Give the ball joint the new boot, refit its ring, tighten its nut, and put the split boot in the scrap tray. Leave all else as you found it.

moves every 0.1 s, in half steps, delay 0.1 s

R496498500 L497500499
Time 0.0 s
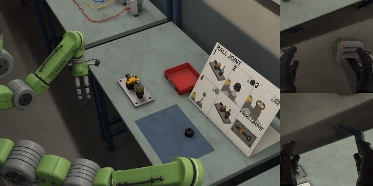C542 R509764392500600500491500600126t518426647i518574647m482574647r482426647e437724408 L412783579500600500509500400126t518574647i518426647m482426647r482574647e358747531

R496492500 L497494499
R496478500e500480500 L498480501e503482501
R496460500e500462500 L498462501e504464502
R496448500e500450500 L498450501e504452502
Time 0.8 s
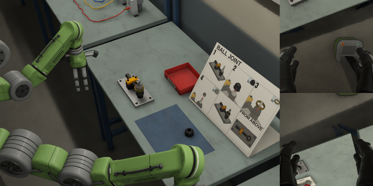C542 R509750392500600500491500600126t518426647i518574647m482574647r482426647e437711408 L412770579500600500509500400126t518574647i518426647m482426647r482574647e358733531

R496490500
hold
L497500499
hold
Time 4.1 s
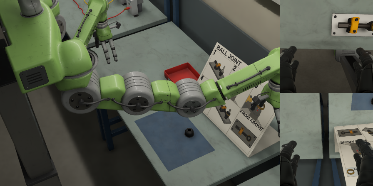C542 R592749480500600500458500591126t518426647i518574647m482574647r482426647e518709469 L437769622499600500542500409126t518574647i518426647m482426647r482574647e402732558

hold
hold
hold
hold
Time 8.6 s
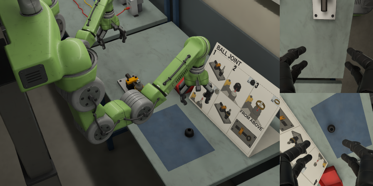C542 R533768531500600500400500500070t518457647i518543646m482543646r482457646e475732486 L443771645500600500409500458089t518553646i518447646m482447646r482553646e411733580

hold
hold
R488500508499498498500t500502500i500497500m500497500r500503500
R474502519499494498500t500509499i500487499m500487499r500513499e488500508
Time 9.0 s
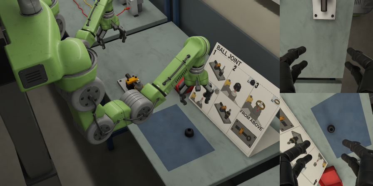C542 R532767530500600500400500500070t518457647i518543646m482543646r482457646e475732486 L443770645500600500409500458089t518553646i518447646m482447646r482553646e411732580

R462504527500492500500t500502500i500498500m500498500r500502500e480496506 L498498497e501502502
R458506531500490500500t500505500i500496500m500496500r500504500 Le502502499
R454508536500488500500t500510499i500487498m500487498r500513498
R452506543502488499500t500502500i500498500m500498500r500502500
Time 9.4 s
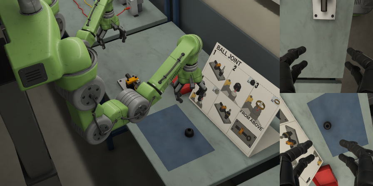C542 R525769537500600499400500493057t518463646i518537646m482536646r482464646e470732488 L443770645500600500409500458089t518553646i518447646m482447646r482553646e411732579

R448506545503488501500t500502500i500497500m500497500r500503500
R445508547501486502500t500511498i500485497m500485497r500515497
R443508548500486500500t500502501i500499501m500498501r500501501
R440508551500486500500t500505499i500493499m500493499r500507499
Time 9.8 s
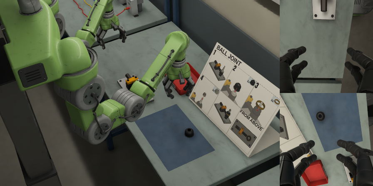C542 R515770546500600500401500485043t518470646i518529646m482528646r482472646e467733491 L443770645500600500409500458089t518553646i518447646m482447646r482553646e411732580

R439510549501484502500t500516495i500478493m500478493r500522493
R438510547503484501500t500502500i500500501m500500501r500500501
R439510546502486499500t500500501i500501501m500501501r500499501
R442508547502488499500t500492503i500512504m500513504r500487504
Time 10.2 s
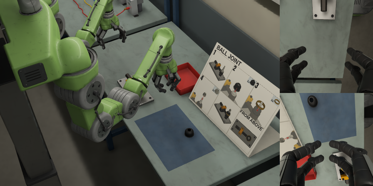C542 R503773557500600500403500474014t518483643i518513643m482512642r482488643e462735496 L443770645500600500409500458089t518553646i518447646m482447646r482553646e411732579

R445506545501488502500
R449506542501486502500
R454508539500488500500
R458508534502490499500i500501500
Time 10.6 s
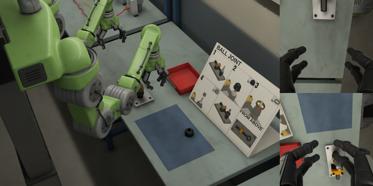C542 R491774567500600500406500465033t518475646i518524646m482524646r482475646e459736501 L443770645500600500409500458089t518553646i518447646m482447646r482553646e411732579

R463506528503490501500
R469506522503492501500
R481502512
R494500502500498500500
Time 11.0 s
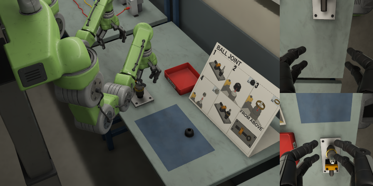C542 R484776574501600500409501459034t518475646i518525646m482525646r482475646e456736505 L443770645500600500409500458089t518553646i518447646m482447646r482553646e411732579

hold
hold
hold
hold
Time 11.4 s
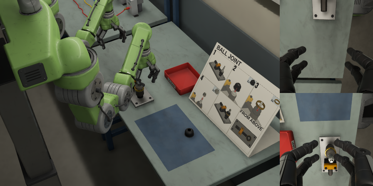C542 R483776575500600500409500458034t518475646i518525646m482525646r482475646e456736506 L443770645500600500409500458089t518553646i518447646m482447646r482553646e411732579

R498498497
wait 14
R494498502500496500500
R488498508500492500500
R484498512500488500500t500504500i500494499m500494499r500506499
R481498515500486500500t500501500i500500501m500499500r500501500
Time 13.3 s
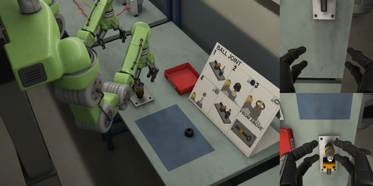C542 R482776576500600500411500454034t518475646i518525646m482525646r482475646e456736506 L443770645500600500409500458089t518553646i518447646m482447646r482553646e411732579

R479498516500484500500i500501500
R479498518503482501500i500502500
R477500520503480501500
R475500521500480500500
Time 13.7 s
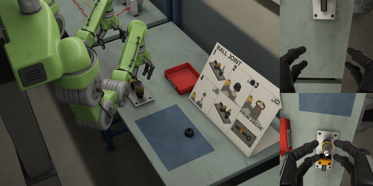C542 R477777581500600500419500442032t518476646i518524646m482523646r482476646e454734510 L443770645500600500409500458089t518553646i518447646m482447646r482553646e411732579

R476502522500480500500
R476506522500480500500m500499500r500501500
R477510520500480500500t500504499i500494499m500494499r500506499
R480514517503480501500t500500501i500500501m500499500r500501500
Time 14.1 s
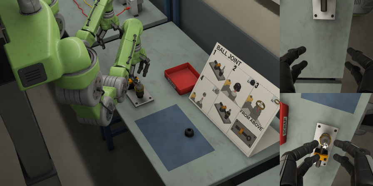C542 R473778586500600499427500432032t518476646i518524646m482523646r482477646e453733513 L443770645500600500409500458089t518553646i518447646m482447646r482553646e411732579

R484520512503480501500m500501500r500499500
R490524506502482499500t500499501i500502501e498516508
R496526500500484500500i500501500e499518506
R497524499500486500500e501512502
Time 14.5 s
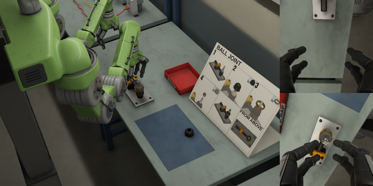C542 R470783589500600500438500422031t518477647i518523647m482523646r482477646e452735515 L443770645500600500409500458089t518553646i518447646m482447646r482553646e411733579

R499518498502488499500e501504497
R500516496502488499500
R500510496
R500502496501498502500
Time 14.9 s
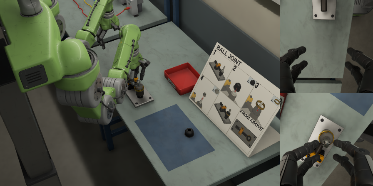C542 R470787589500600500444500417031t518477647i518524647m482523646r482477646e452736514 L443770645500600500409500458089t518553646i518447646m482447646r482553646e411733580

hold
hold
Rt500502500i500498500m500498501r500502501
R498500497t500506498i500492498m500494499r500507499
Rt500503500i500497500m500499500r500501500
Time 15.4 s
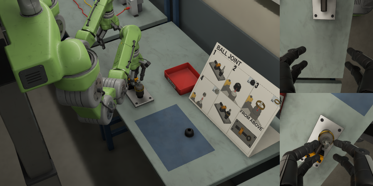C542 R470787589500600500444500417029t518478647i518523647m482522647r482478647e452736514 L443770645500600500409500458089t518553646i518447646m482447646r482553646e411733580

Rt500505498i500494498m500494498r500506498
Rt500514495i500481492m500480492r500520492
R501500497t500503499i500496499m500496499r500504499
Rt500496502i500505503m500505503r500495503
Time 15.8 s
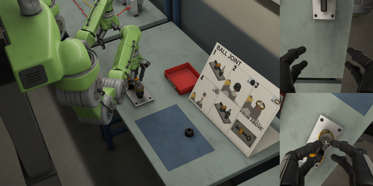C542 R470787589500600500444500417012t518485645i518514644m482509642r482491642e452737514 L443770645500600500409500458089t518553646i518447646m482447646r482553646e411733580

Rt500495502i500506503m500511505r500489505
R498500497i500505502
Rt500499500i500502500
Rm500501500r500499500
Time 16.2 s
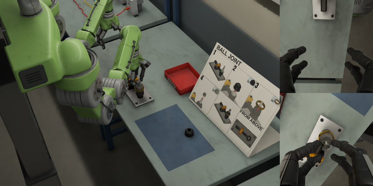C542 R470788589500600500444500417023t518480647i518520647m482518647r482482647e452737514 L443770645500600500409500458089t518553646i518447646m482447646r482553646e411733580

Rt500503500i500496500m500497500r500503500
Rt500505500i500494500m500494500r500506500
Rt500505500
Rt500505500i500494500m500494500r500506500
Rt500500499i500494500m500494500r500506500
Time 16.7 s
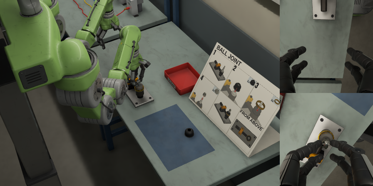C542 R470788589500600500444500417015t518484647i518515647m482514647r482486647e452737514 L443770645500600500409500458089t518553646i518447646m482447646r482553646e411733580

Rt500499500i500499500m500494500r500506500
Ri500499499m500494500r500506500
Rt500502499i500495498m500498499r500502499
Rt500506498i500488496m500493497r500507497
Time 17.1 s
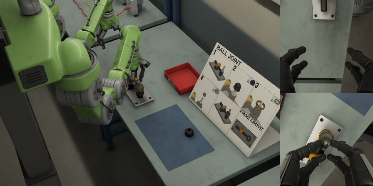C542 R470787589500600500444500417015t518483647i518515648m482508647r482492647e452737514 L443770645500600500409500458089t518553646i518447646m482447646r482553646e411733580

Rt500511496i500483493m500488493r500512493
Rt500512495i500480491m500485492r500515492
hold
Rt500512495
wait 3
R501498497500492500500
R501498497500480500500
R499496498502472499500
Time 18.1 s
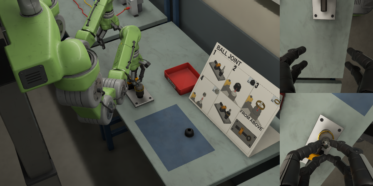C542 R470788589499600500446500416012t518485646i518513647m482506645r482495645e452737514 L443770645500600500409500458089t518553646i518447646m482447646r482553646e411733580

R499496498502468499500
R502496499500466500500
R501498497500466500500
R500500500502512499500t499509496i500478491
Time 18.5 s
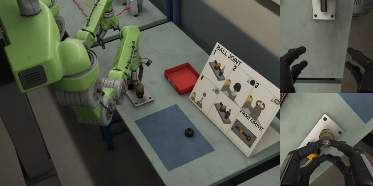C542 R469788588499600500467499406012t519487646i518515648m482506645r482495645e452736514 L443770645500600500409500458089t518553646i518447646m482447646r482553646e411733580

R500498500
R500498500500512500500
hold
hold
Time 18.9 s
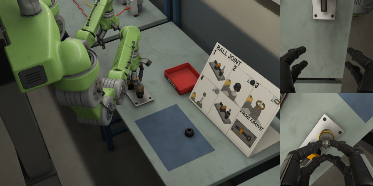C542 R469788588500600500459500409012t518486646i518514647m482506645r482495645e452736514 L443770645500600500409500458089t518553646i518447646m482447646r482553646e411733580

R498498497t500505498i500489496m500493497r500507497
R499498498500500500500t500501500i500499500m500499500r500501500
Rt500499500i500501500m500501500r500499500
Rt500499500i500502500m500501500r500499500
Rt500498499i500501499m500502499r500498499
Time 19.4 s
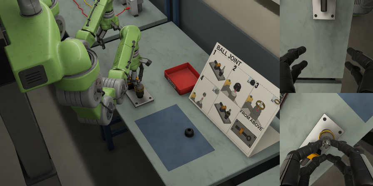C542 R469787589499600500459500409015t518485646i518516648m482507646r482493646e452736514 L443770645500600500409500458089t518553646i518447646m482447646r482553646e411733580

Rt500498500i500501500
Rt500499500i500501500
Rt500501500m500501500r500499500
Rt500502500i500500499m500504500r500497500
Rt500501500i500499499m500506501r500493501
Rt500500501m500506501
hold
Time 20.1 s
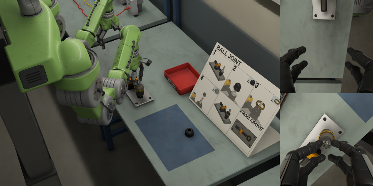C542 R469788589499600500459500409017t518485646i518518647m482513646r482487646e452736514 L443770645500600500409500458089t518553646i518447646m482447646r482553646e411733580

hold
Ri500499500
R500498496500502500500
hold
R501500497502502499500
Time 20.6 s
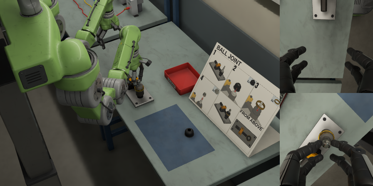C542 R469787588499600500458499409017t518484647i518517647m482515646r482485646e452736514 L443770645500600500409500458089t518553646i518447646m482447646r482553646e411733580

hold
R499498498500502500500
hold
hold
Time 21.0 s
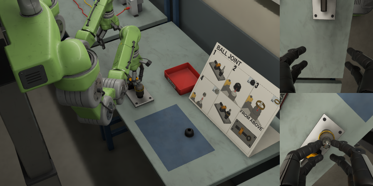C542 R470788589500600500457500410017t518484647i518517647m482515646r482485646e452736514 L443770645500600500409500458089t518553646i518447646m482447646r482553646e411733580

Ri500499499
R501498497
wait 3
Rt500506500m500496501r500504501
Ri500499500
Rt500503500m500495500r500505500
Rt500500499i500499500m500494500r500506500
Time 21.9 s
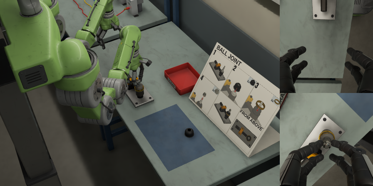C542 R470787589500600500457500410015t519487647i518518647m482513647r482487647e452736514 L443770645500600500409500458089t518553646i518447646m482447646r482553646e411733580

Rm500494500r500506500
Rm500494500r500506500
Rt500507498i500492498m500493497r500507497
Rt500516493i500479491m500482489r500519489
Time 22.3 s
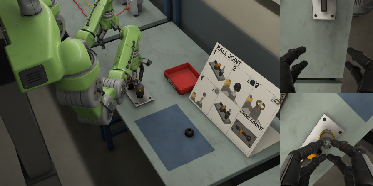C542 R470788589500600500457500410016t519486647i518518647m482507647r482493647e452736514 L443770645500600500409500458089t518553646i518447646m482447646r482553646e411733580

Rt500524488i500468483m500471480r500529480
Rt500525486i500466480m500469478r500531478
Rt500525486m500470479r500530479
Ri500466481m500470480
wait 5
R498498497500494500500
R498498497500486500500
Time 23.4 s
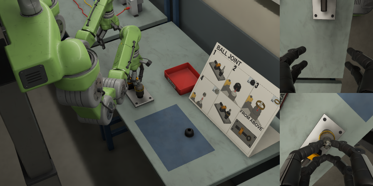C542 R470788589499600500458500409011t519489646i518515646m482505645r482495645e452736514 L443770645500600500409500458089t518553646i518447646m482447646r482553646e411733579

R498496497500480500500
R501498497500478500500
R501498497502476499500
R502496499502476499500
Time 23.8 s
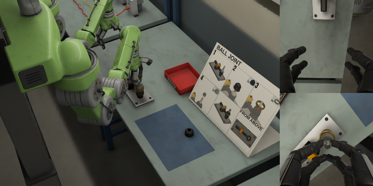C542 R469788588499600500473500404011t520489646i518516646m482505645r482495645e452736514 L443770645500600500409500458089t518553646i518447646m482447646r482553646e411733580

R500496500500476500500
R499496498500476500500
R499498498502476499500t499522488i500464480
R500498500502476499500
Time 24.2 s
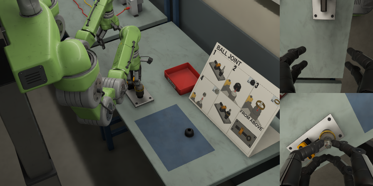C542 R469788588499600500486499401011t520490646i518517646m482505645r482495645e452735514 L443770645500600500409500458089t518553646i518447646m482447646r482553646e411733580

R499496498502476499500
R501496497502476499500
R500496500500476500500
R500496500500476500500
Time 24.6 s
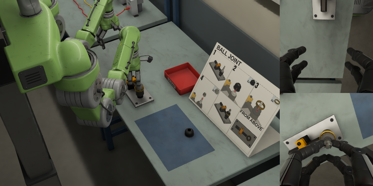C542 R469788587499600499505499400011t519491645i518517646m482505645r482495645e451735513 L443770645500600500409500458089t518553646i518447646m482447646r482553646e411733580

R501496497502476499500
R501496497502476499500 L499498498
R500498500502476499500
R502498499503476501500
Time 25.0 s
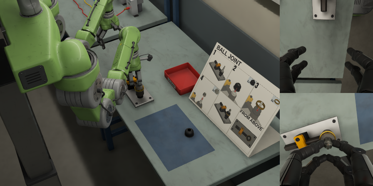C542 R469788587500600499519499402010t519491645i518517647m482505645r482495645e451735513 L443770645500600500409500458089t518553646i518447646m482447646r482553646e411733580

R501496497503478501500
R502496499500478500500
R502498499500476500500
R503498501502476499500
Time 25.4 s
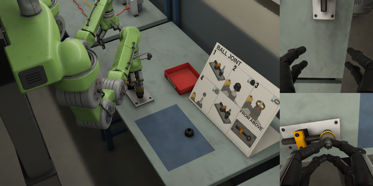C542 R469788586499600499534499406010t518491645i518518647m482505645r482495645e451735512 L443770645500600500409500458089t518553646i518447646m482447646r482553646e411733580

R502496499502476499500
R503496498502476499500
R502498499500482500500
hold
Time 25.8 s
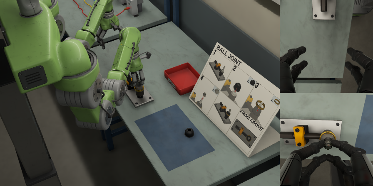C542 R470788585500600499550500414010t518491645i518517647m482505645r482495645e451735511 L443770645500600500409500458089t518553646i518447646m482447646r482553646e411733580

hold
R503496501502494499500
R506496501502468499500
R509496499502440499500
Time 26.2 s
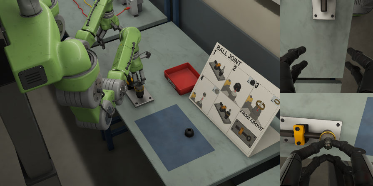C542 R470788585500600499558499419010t518491645i518518647m482505645r482495645e451734511 L443770645500600500409500458089t518553646i518447646m482447646r482553646e411733580

R510496501503430501500t500520489i500463479
R508496502503454501500
R505496504502480499500
Rt500519490i500471484m500469480r500531480
